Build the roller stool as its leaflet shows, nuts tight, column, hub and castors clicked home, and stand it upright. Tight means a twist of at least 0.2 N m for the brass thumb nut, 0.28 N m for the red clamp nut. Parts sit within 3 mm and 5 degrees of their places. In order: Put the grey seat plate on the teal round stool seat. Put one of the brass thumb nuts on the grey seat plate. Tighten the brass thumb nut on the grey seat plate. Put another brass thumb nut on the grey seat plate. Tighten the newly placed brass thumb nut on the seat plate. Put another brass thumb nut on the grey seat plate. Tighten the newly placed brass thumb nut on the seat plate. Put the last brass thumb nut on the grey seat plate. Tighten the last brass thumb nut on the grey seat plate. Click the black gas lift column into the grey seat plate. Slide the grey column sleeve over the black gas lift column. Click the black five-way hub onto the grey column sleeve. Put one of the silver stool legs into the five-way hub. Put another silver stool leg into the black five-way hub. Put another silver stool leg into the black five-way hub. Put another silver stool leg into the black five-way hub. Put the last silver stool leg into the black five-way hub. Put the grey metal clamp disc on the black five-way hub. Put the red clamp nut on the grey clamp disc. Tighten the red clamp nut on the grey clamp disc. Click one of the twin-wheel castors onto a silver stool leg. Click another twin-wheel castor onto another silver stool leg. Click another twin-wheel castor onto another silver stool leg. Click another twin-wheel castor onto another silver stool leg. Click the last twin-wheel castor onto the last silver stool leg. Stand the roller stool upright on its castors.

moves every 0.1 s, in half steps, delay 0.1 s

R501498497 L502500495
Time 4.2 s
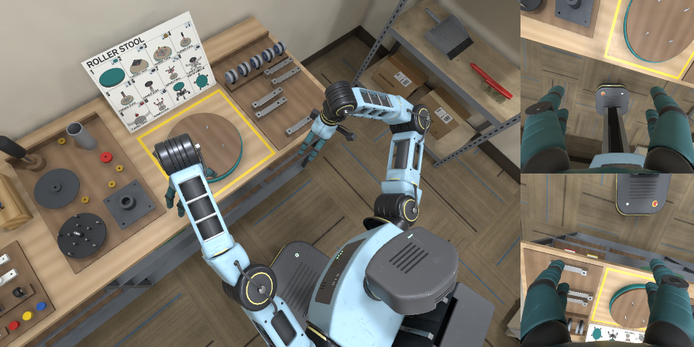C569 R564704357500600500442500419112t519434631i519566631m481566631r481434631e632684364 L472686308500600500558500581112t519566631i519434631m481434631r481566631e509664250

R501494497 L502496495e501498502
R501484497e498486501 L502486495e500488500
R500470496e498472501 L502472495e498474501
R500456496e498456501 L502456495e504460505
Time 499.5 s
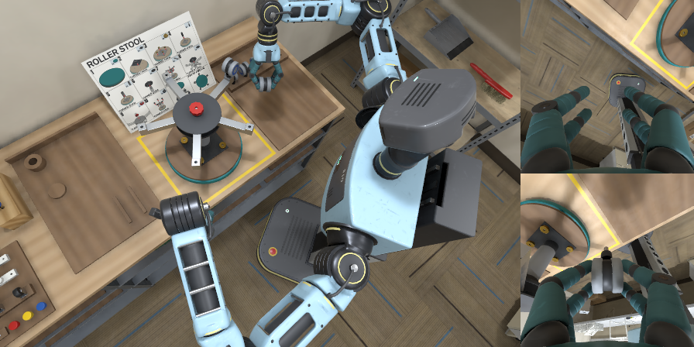C569 R521698402510592462597500525031t518476630i519524631m481524631r481476631e591651434 L477685279500600500531500595045t518530631i519469631m481469631r481531631e506655213

R460432350497382499500
R460432350497384499500
R463436353497386497500
R468444364497394497500e370456394
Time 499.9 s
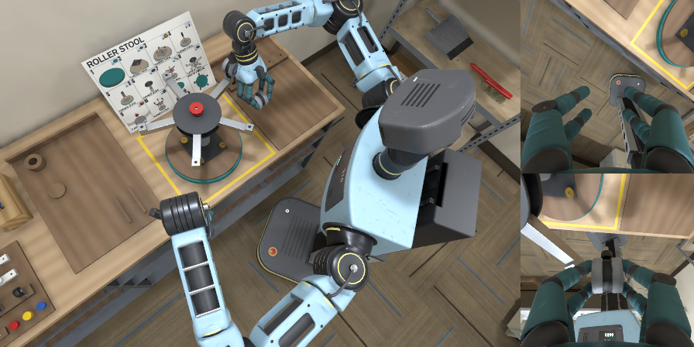C569 R515688381531591474566499575031t518476630i519524631m481524631r481476631e571646427 L477685279500600500531500595045t518530631i519469631m481469631r481531631e506655213

R479472399497422499500e413464416
R490498442498456501500e451476446
R499510477498482501500e480492478
R503508497498494501500e493498492
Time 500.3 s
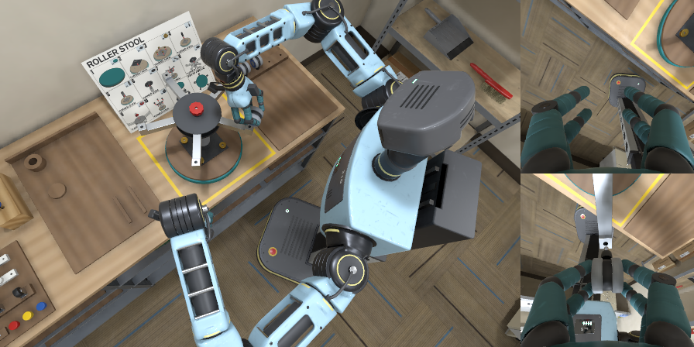C569 R512684365541591489528499596031t518476630i519524631m481524631r481476631e554640413 L477685279500600500531500595045t518530631i519469631m481469631r481531631e506655213

hold
hold
hold
R502498499
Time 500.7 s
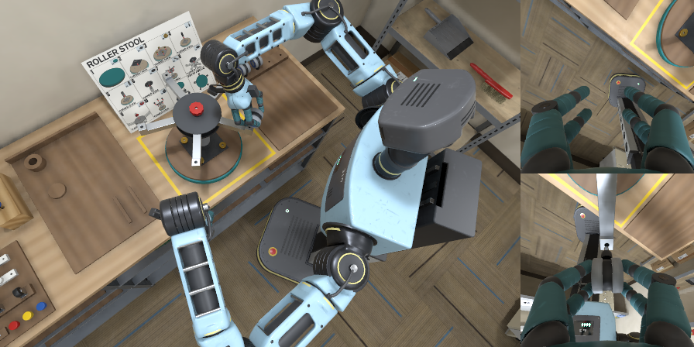C569 R512685365541591489527500596031t518476630i519524631m481524631r481476631e554639412 L477685279500600500530500595045t518530631i519469631m481469631r481531631e506655213

hold
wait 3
R505500502
hold
R503500503
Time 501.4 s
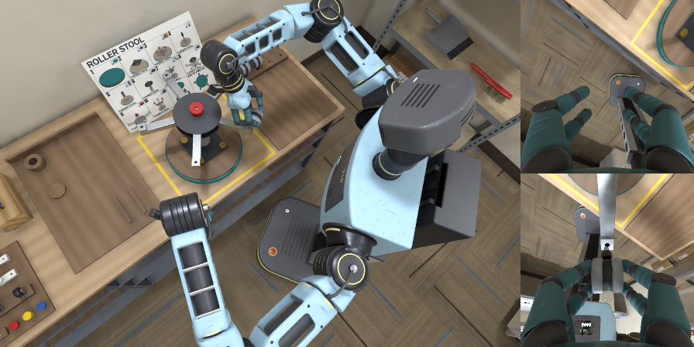C569 R512685365541591489527500596031t518476630i519524631m481524631r481476631e554639412 L477685279500600500530500595045t518530631i519469631m481469631r481531631e506655213

R503500503
hold
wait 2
R504502499502500499500
R504504499504500500500
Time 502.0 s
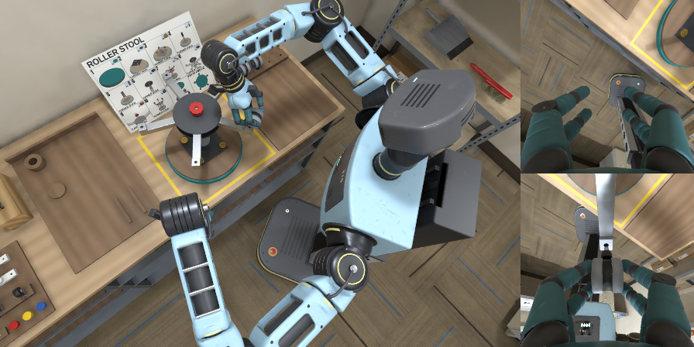C569 R512685365541591489527500596031t518476630i519524631m481524631r481476631e554639412 L477685279500600500530500595045t518530631i519469631m481469631r481531631e506655213

R504508499
R504512499504500500500
R504514500504500499500
R504514500
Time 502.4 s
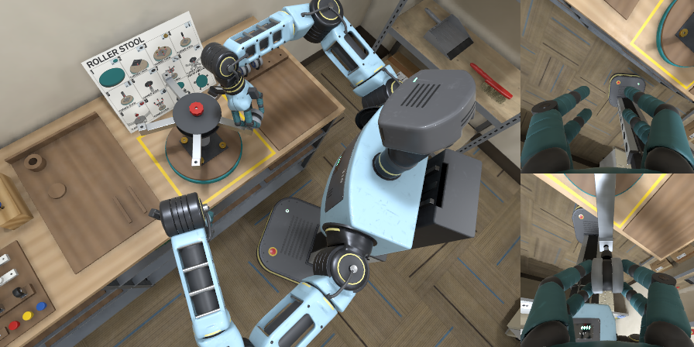C569 R512686365541591491527497596031t518476630i519524631m481524631r481476631e554640412 L477685279500600500530500595045t518530631i519469631m481469631r481531631e506655213

R504514500502500499500t500519493
R504514500
R503514501
R503514501
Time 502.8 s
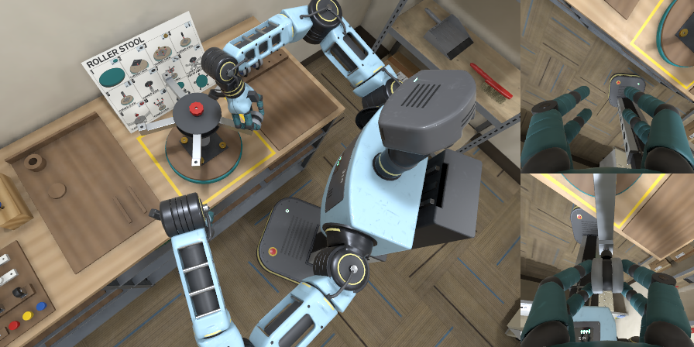C569 R512689364541591492527496596031t518476630i519524631m481524631r481476631e553640412 L477685279500600500530500595045t518530631i519469631m481469631r481531631e506655213

R503514501
R503514501
R503512501
R503516501
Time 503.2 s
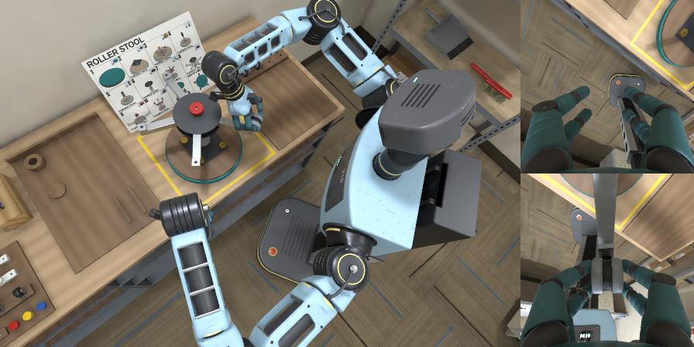C569 R512691364541591492527496596031t518476630i519524631m481524631r481476631e553641412 L477685279500600500531500595045t518530631i519469631m481469631r481531631e506655213

R503520501
R503524501
R501500502
hold
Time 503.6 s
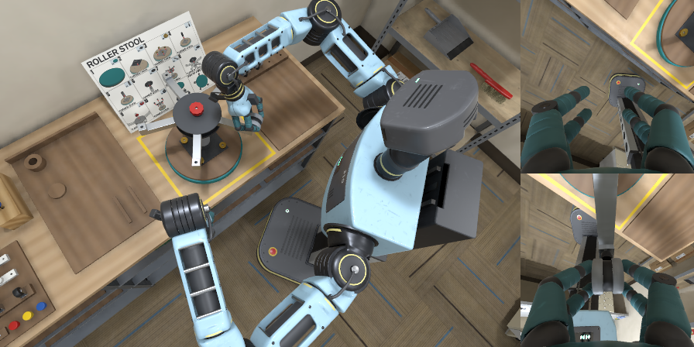C569 R512691364541591492527496596031t518476630i519524631m481524631r481477630e552642412 L478685279500600500530500595045t518530631i519469631m481469631r481531631e506655213

hold
hold
hold
hold
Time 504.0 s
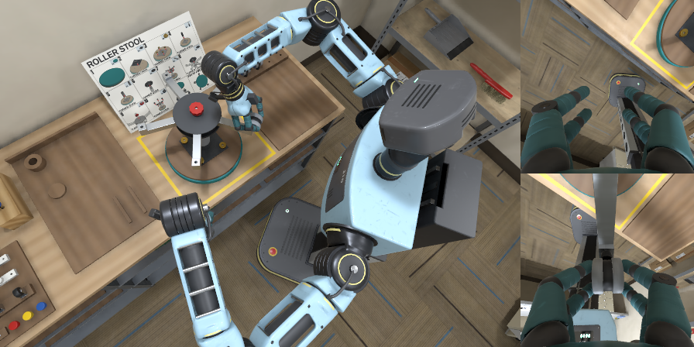C569 R512691364542591492527496596031t518476630i519524631m481524631r481477630e553642412 L477685279500600500530500595045t518530631i519469631m481469631r481531631e506655213

R505498502
R505494502
hold
hold
hold
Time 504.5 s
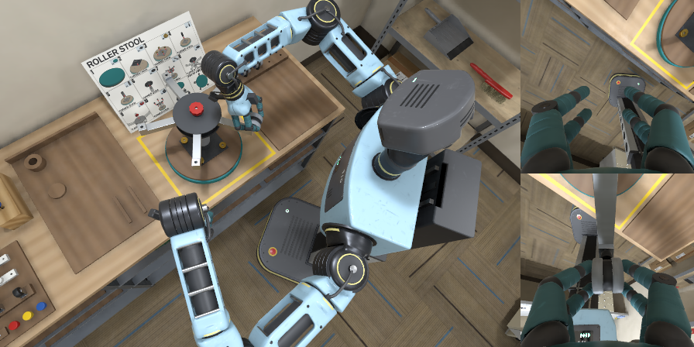C569 R512691364542591492527496596031t518476630i519524631m481524631r481476630e553642412 L477685279500600500531500595045t518530631i519469631m481469631r481531631e506655213

hold
hold
R504498500
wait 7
Rt500514495i500477491m500476491r500523491
Rt500504499i500493498m500493498r500507498
R504496500t500499500i500501500m500501500r500499500
Rt500497500i500503500m500503500r500497500
R504496500t500496500i500505500m500505500r500496500
hold
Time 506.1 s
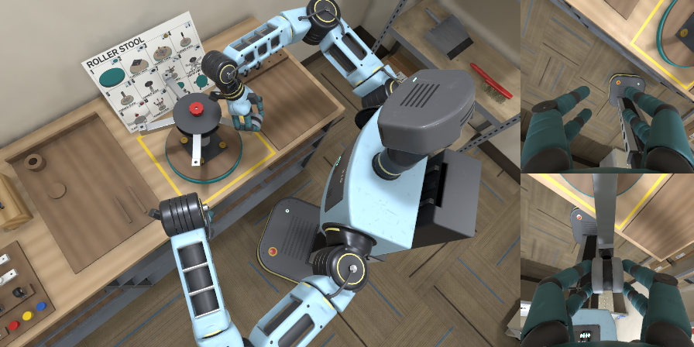C569 R512691364541591492527496596036t518474630i519526631m481526631r481474631e553642412 L477685279500600500530500595045t518530631i519469631m481469631r481531631e506655213

Rr500497500
Rt500498501i500502500m500502500r500497500
Rt500498501
hold
Ri500501500m500501500
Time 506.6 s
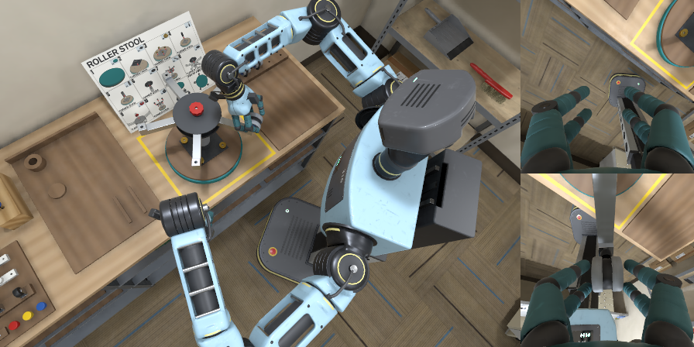C569 R512691364541591492527496596045t518469631i519531631m481531631r481469630e553641412 L477685279500600500531500595045t518530631i519469631m481469631r481531631e506655213

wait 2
R503486501
R503470501
R503440501500506500500e507466491
R503412503501518502500e515446488
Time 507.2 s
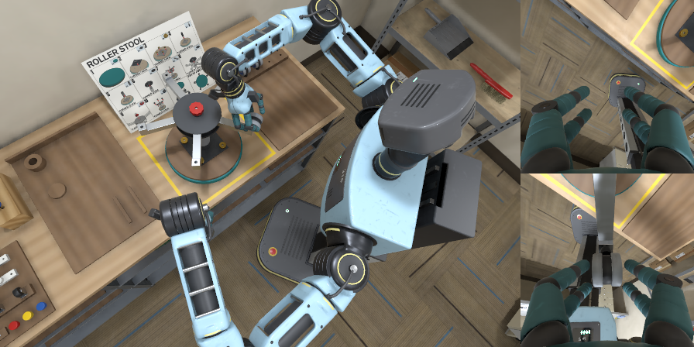C569 R512688364541591492527496596045t518469631i519531631m481531631r481469630e553641412 L477685279500600500530500595045t518530631i519469631m481469631r481531631e506655213

R504382505501536502500e524438490
R506364509501554502500e533442496
R507362523498568501500e541450505
R510372541498578501500e549458515
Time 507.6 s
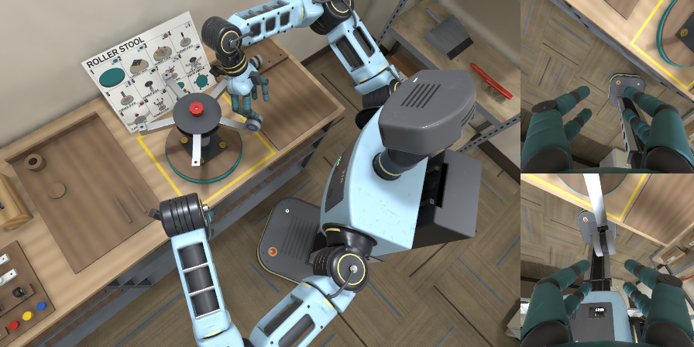C569 R512668365537591484548496588045t518469631i519531631m481531631r481469630e557631411 L477685279500600500530500595045t518530631i519469631m481469631r481531631e506655213

R512392568498582501500e560470528
R513416592500584500500e566482536
R515444619500584500500e574498546
R517468642500584500500e577508549
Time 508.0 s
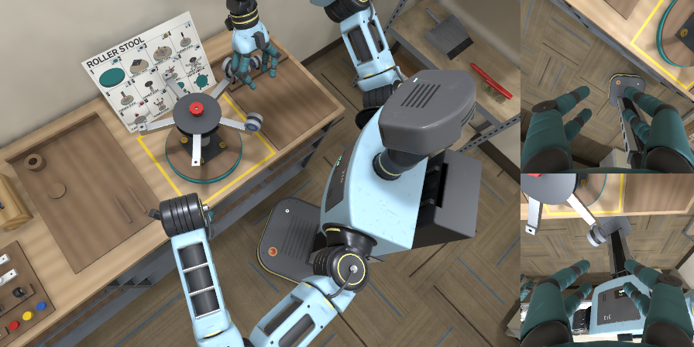C569 R513650379523591466586497551045t518469631i519531631m481531631r481469630e570625417 L477685279500600500530500595045t518530631i519469631m481469631r481531631e506655213

R518484659501584502500
R519494667503584501500
R520498671503586501500
R520502671504584499500
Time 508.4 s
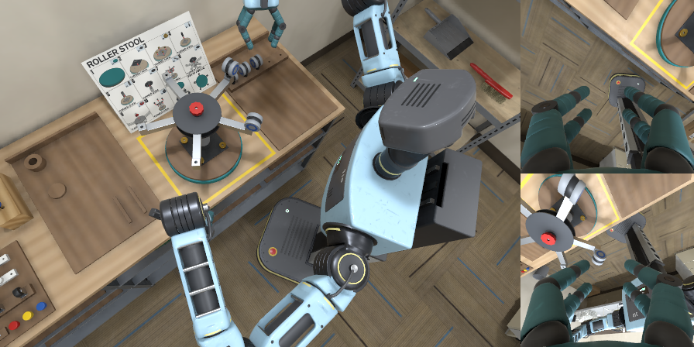C569 R514648403506591460599498510045t518469631i519531631m481531631r481469630e580628424 L477685279500600500530500595045t518530631i519469631m481469631r481531631e506655213

R518502671504584499500
R517502669504584499500
R517510663504586500500e521506509
R517518652504586500500
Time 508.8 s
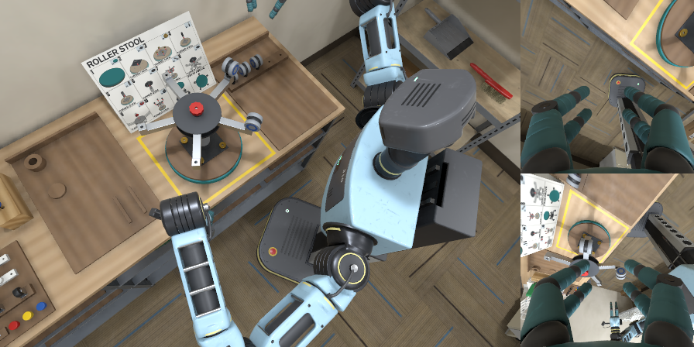C569 R517648435484591463590497456045t518469631i519531631m481531631r481469630e588632428 L477685279500600500530500595045t518530631i519469631m481469631r481531631e506655213

R516538638506586500500
R514556622506584498500
R513582603504584499500
R510604584504586499500
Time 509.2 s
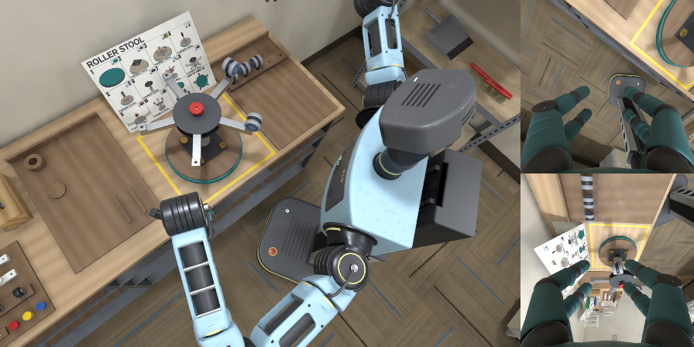C569 R518655455471592474563497422046t518469631i519531631m481531631r481469630e592634430 L477685279500600500530500595045t518530631i519469631m481469631r481531631e506655213

R507628562504586499500
R505646545504586499500
R504660533504584499500
R503666529504584500500
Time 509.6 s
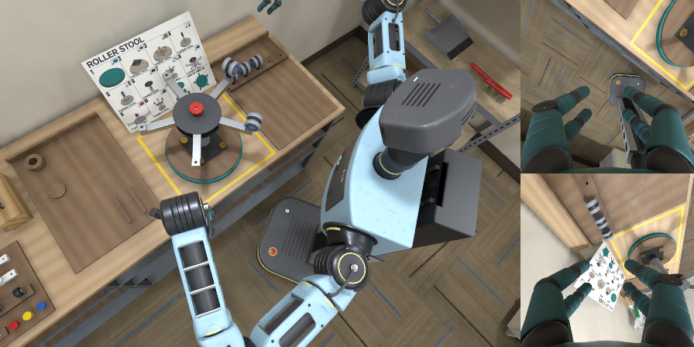C569 R519676466464593492517498402046t518469631i519531631m481531631r481469631e602643434 L477685279500600500530500595045t518530631i519469631m481469631r481531631e506655213

R503668525502584499500
R503668525502584499500
R503668525502584499500e498538505
R503670525502584499500e476530505
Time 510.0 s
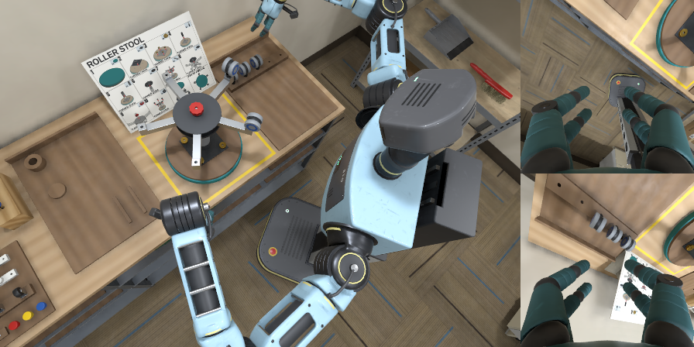C569 R519704472466593510468499405046t518469631i519531631m481531631r481469631e608653435 L477685279500600500530500595045t518530631i519469631m481469631r481531631e506655213

R501668525502582499500e457530506
R503660523502576499500e444530505
R501630514502556499500
R500592506503534501500
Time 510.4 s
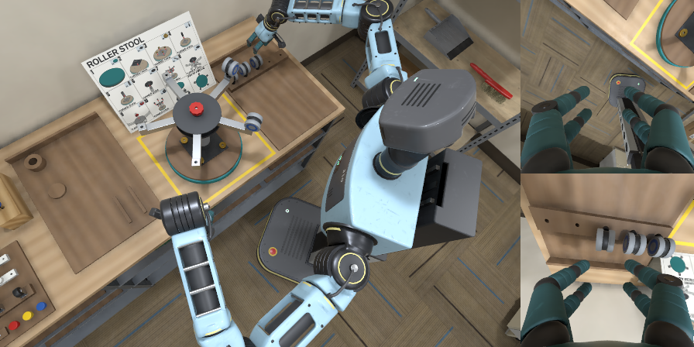C569 R519732477475594525429500430046t518469631i519531631m481531631r481469631e603658436 L477685279500600500531500595045t518530631i519469631m481469631r481531631e506655213

R502552499
hold
hold
hold
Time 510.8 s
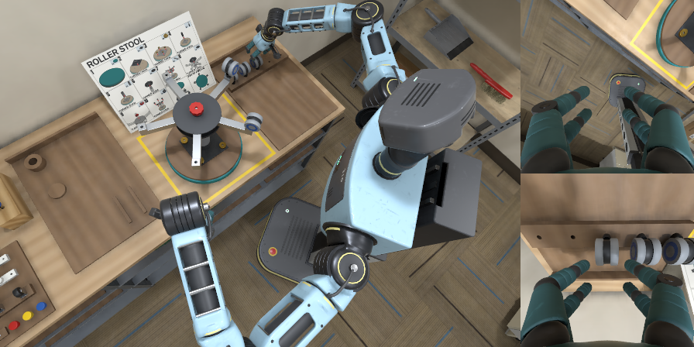C569 R519741478477593528422500437046t518469631i519531631m481531631r481469631e598660436 L477685279500600500531500595045t518530631i519469631m481469631r481531631e506655213

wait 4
R501498497
R500498496
hold
hold
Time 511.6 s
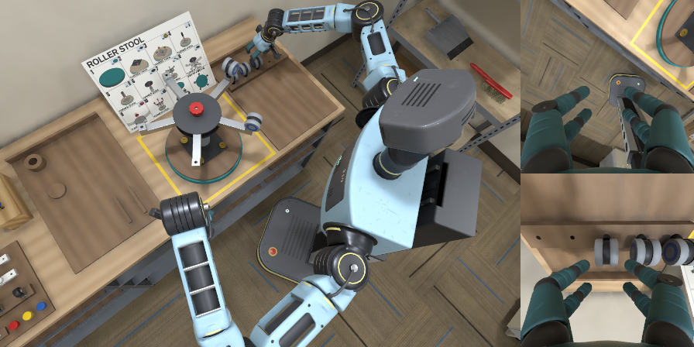C569 R519741477477593528422500437046t518469631i519531631m481531631r481469631e598660436 L477685279500600500530500595045t518530631i519469631m481469631r481531631e506655213

hold
R503518497
R505540496501500502500
R505556496
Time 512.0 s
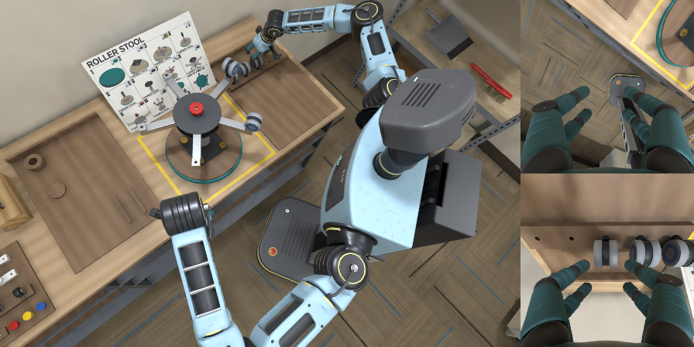C569 R519743477477593528422500437046t518469631i519531631m481531631r481469631e598661436 L477685279500600500530500595045t518530631i519469631m481469631r481531631e506655213

R503556497
R501544497
R501530497
R501516497
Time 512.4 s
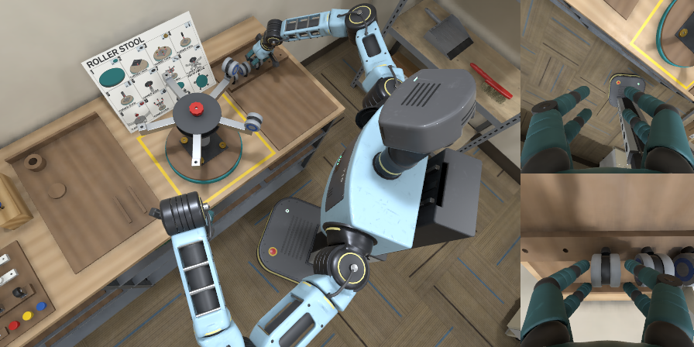C569 R520752477477593528422499437046t518469631i519531631m481531631r481469631e594664436 L477685279500600500530500595045t518530631i519469631m481469631r481531631e506655213

hold
hold
Rt500506500i500495500m500494500r500505500
Rt500512500i500489500m500488500r500511500
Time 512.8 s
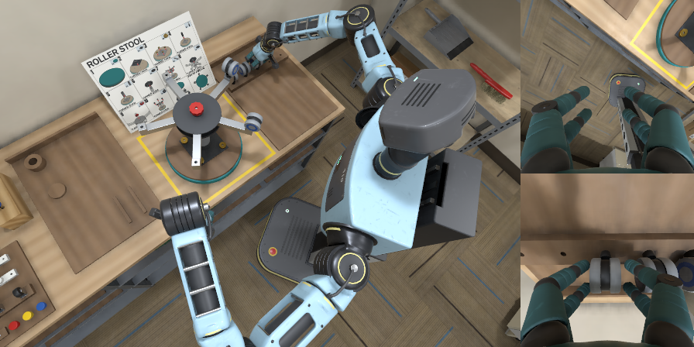C569 R519753477477593528422499437045t518469631i519531631m481531631r481469631e594664435 L477685279500600500530500595045t518530631i519469631m481469631r481531631e506655213

Rt500512500i500488500m500488500r500511500
Rt500504500i500489500m500489500r500511500
Rt500508497i500488496m500488496r500510497
Rt500516493i500476490m500476490r500523491
Rt500523490i500467484m500467483r500533484
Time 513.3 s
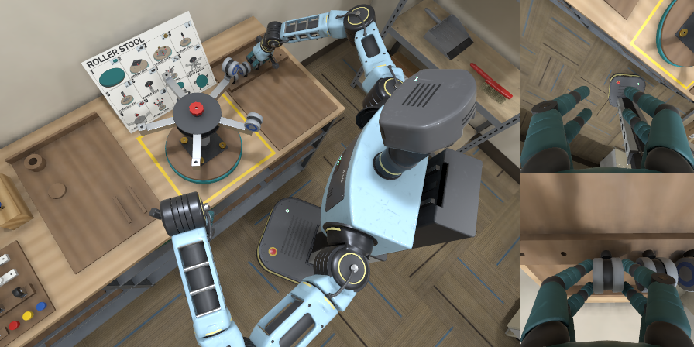C569 R519753477477593528422499437033t518475631i519525632m481524632r481475631e594664435 L477685279500600500530500595045t518530631i519469631m481469631r481531631e506655213

Ri500468485m500468484r500532485
Rm500468485
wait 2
R502488499
R501476497
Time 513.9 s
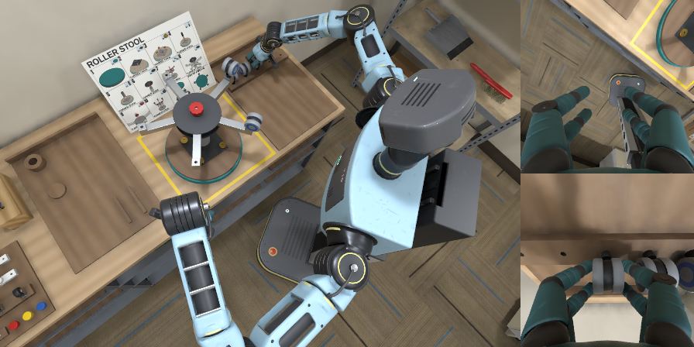C569 R519753477477593528422499437031t518477630i519524631m481524631r481476631e594664435 L477685279500600500531500595045t518530631i519469631m481469631r481531631e506655213

R501454497
R498434494
R486408486503500501500
R473386474
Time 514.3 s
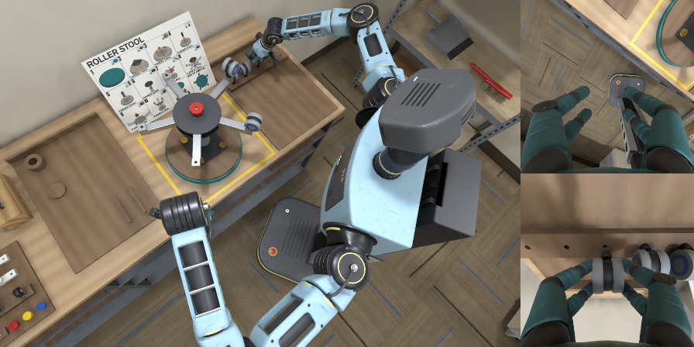C569 R519747477476593528422499437031t518477630i519524631m481524631r481476631e597662436 L477685279500600500530500595045t518530631i519469631m481469631r481531631e506655213

R460370464
R454360460
R451356457
R451356457
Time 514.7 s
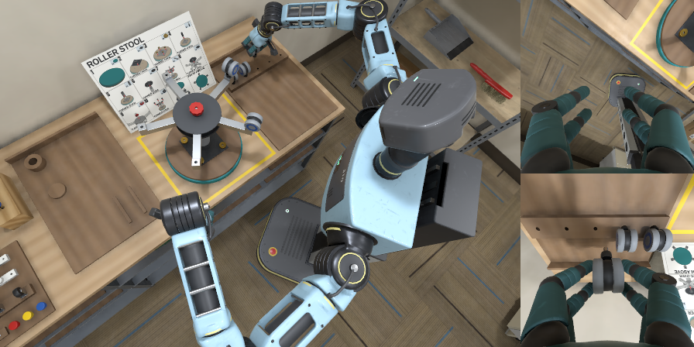C569 R514727472476593529422500437031t518477630i519524631m481524631r481476631e599658436 L477685279500600500530500595045t518530631i519469631m481469631r481531631e506655213

R453360456503500501500
R456366459
R462382463
R469404469
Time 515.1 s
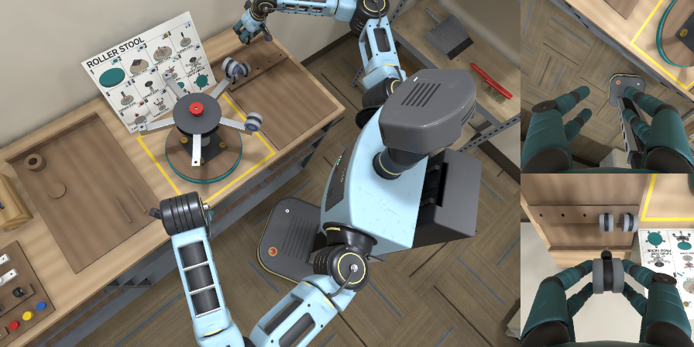C569 R505702465475592530422500437031t518477630i519524631m481524631r481476631e594651435 L477685279500600500531500595045t518530631i519469631m481469631r481531631e506655213

R478432477
R485454484
R493474492
hold
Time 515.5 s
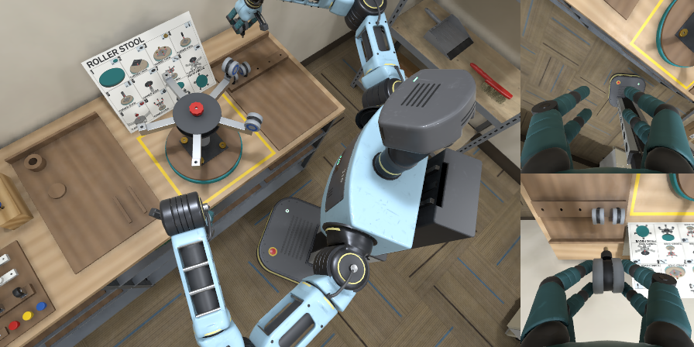C569 R501691461475592530422500437031t518477630i519524631m481524631r481476631e590648434 L477685279500600500531500595045t518530631i519469631m481469631r481531631e506655213

R501494497
hold
Rt500521492
hold
B502504500
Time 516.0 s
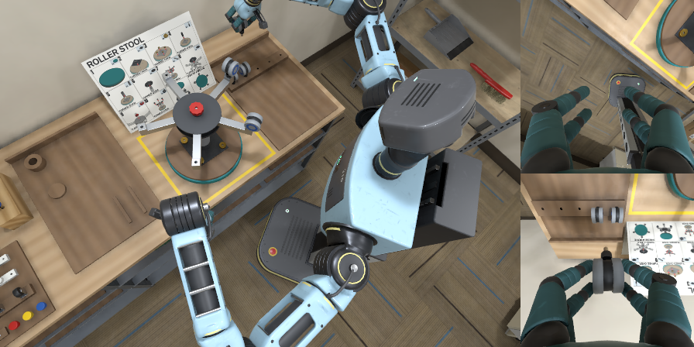C569 R500690461475592530422500437031t518477630i519524631m481524631r481476631e590648434 L477685279500600500530500595045t518530631i519469631m481469631r481531631e506655213

B508514500
B516527500
B522538501
B525544501
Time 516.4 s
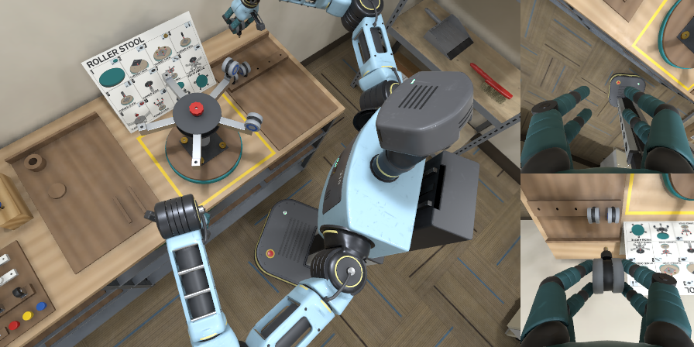C569 R494690456475592530422499437031t518477630i519524631m481524631r481476631e579647426 L471684275500600499530501595045t518530631i519469631m481469631r481531631e497655205

B525543501
B520536501
B513524500
hold
